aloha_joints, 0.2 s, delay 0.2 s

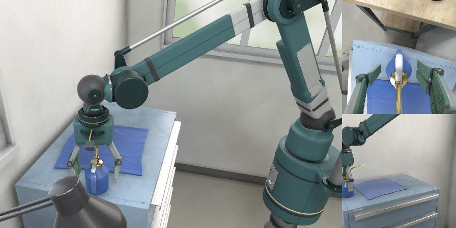R joints -31 38 117 0 90 109, 851 487 66, 0 0 -100, 98 21 0, 115. Torso joints 180. Camera 550 1191 718, 9 -87 -48, -98 -15 9
[-0.536, 0.672, 2.050, -0.002, 1.572, 1.899, 0.70, 0.180]

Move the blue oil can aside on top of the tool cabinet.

[-0.536, 0.623, 1.949, -0.001, 1.572, 1.899, 0.70, 0.180]
